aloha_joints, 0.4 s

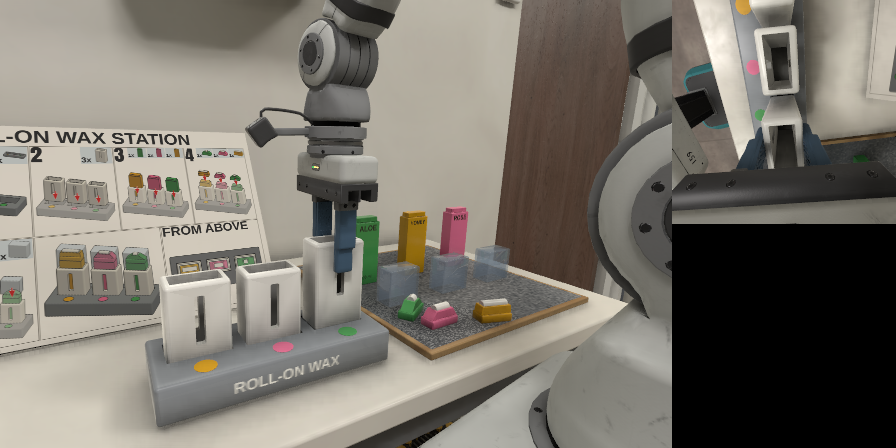R joints -2 7 137 0 36 -78, 392 14 122, 0 0 -100, 99 -16 0, 40. Torso joints 480. Camera 27 303 261, 76 -61 -21, -62 -78 3
[-0.043, 0.115, 2.399, -0.002, 0.626, -1.367, 0.36, 0.480]

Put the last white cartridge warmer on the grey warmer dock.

[-0.044, 0.139, 2.409, -0.002, 0.593, -1.366, 0.27, 0.480]
